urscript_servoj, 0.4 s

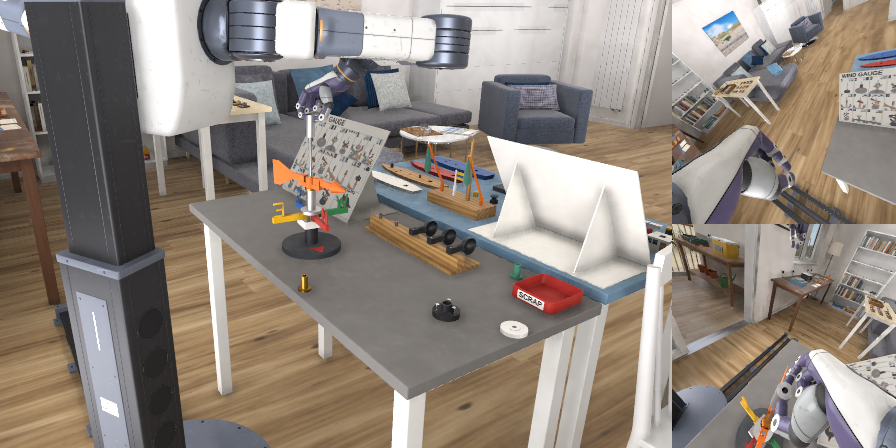R joints 84 52 -92 106 120 -57 -26, 437 -105 337, -36 11 -93, 25 97 1, 9, tips 17 29 107, 18 62 108, 6 45 63, -11 43 56, -22 42 51. L joints 49 102 -26 128 85 -75 57, 419 402 513, 5 -13 -99, -94 -35 0, 0, tips 15 -38 125, 16 -56 126, 6 -44 74, -10 -40 66, -22 -39 59. Torso joints 809. Base. Camera -754 -812 598, 82 44 -36, 47 -88 0
servoj([1.4602, 0.9048, -1.6051, 1.8587, 2.0928, -1.0011, -0.4460]) # right
rq_move(231) # right
set_thumb([0.017, 0.029, 0.107]) # right
set_index([0.018, 0.062, 0.108]) # right
set_middle([0.006, 0.045, 0.063]) # right
set_ring([-0.011, 0.043, 0.056]) # right
set_little([-0.022, 0.042, 0.051]) # right
servoj([0.8471, 1.7755, -0.4468, 2.2350, 1.4912, -1.3112, 0.9904]) # left
rq_move(255) # left
set_thumb([0.015, -0.038, 0.125]) # left
set_index([0.016, -0.056, 0.126]) # left
set_middle([0.006, -0.044, 0.074]) # left
set_ring([-0.010, -0.040, 0.066]) # left
set_little([-0.022, -0.039, 0.059]) # left
set_torso([0.809])
set_base([0.000, 0.000, 0.0000])

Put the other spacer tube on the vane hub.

servoj([1.3425, 0.8821, -1.6533, 1.7969, 2.0488, -0.9153, -0.5515]) # right
rq_move(255) # right
set_thumb([0.016, 0.035, 0.105]) # right
set_index([0.019, 0.052, 0.103]) # right
set_ring([-0.010, 0.042, 0.056]) # right
servoj([0.8460, 1.7738, -0.4456, 2.2386, 1.4882, -1.3129, 0.9947]) # left
rq_move(254) # left
set_thumb([0.014, -0.039, 0.124]) # left
set_middle([0.006, -0.044, 0.075]) # left
set_ring([-0.010, -0.041, 0.066]) # left
set_little([-0.021, -0.039, 0.059]) # left
set_torso([0.810])
set_base([0.000, 0.000, -0.0001])
